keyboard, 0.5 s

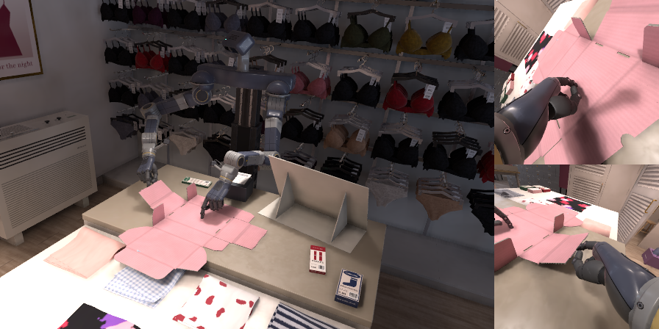R -367 778 1412, 39 89 -25, -29 -14 -95, 0, tips 33 78 94, 28 112 120, 6 40 64, -10 38 59, -22 37 55. L -81 805 1265, 7 100 -2, 63 -3 78, 0, tips 33 -78 94, 28 -108 122, 6 -40 64, -10 -37 59, -22 -38 55. Base. Camera 820, 3 41 91, 100 -7 0

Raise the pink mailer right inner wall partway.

R> d45 r59 s22 i2 j5 index 1 -3 1 L> index 1 -1 -1
